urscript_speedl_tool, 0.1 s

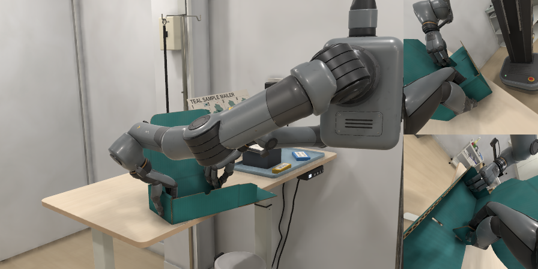R 37 457 1374, -16 94 31, -91 -2 -41, 0, tips 15 39 122, 24 52 124, 6 52 123, -13 53 120. L -121 481 1218, 0 100 0, -84 0 -55, 4, tips 16 -36 124, 24 -55 125, 6 -56 125, -13 -57 122. Base. Camera 1392, -1 21 98, 100 3 0

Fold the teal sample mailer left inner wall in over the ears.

speedl(in_tool([0.000, 0.000, 0.000, 0.00, 0.00, 0.00]), a=5) # right
rq_move(255) # right
set_thumb([0.000, 0.000, 0.000]) # right
set_index([0.000, 0.000, 0.000]) # right
set_middle([0.000, 0.000, 0.000]) # right
set_ring([0.000, 0.000, 0.000]) # right
speedl(in_tool([0.000, 0.000, 0.000, 0.00, 0.00, 0.00]), a=5) # left
rq_move(255) # left
set_thumb([0.000, 0.000, 0.000]) # left
set_index([0.000, 0.000, 0.000]) # left
set_middle([0.000, 0.000, 0.000]) # left
set_ring([0.000, 0.000, 0.000]) # left
set_base([0.000, 0.000, 0.00])
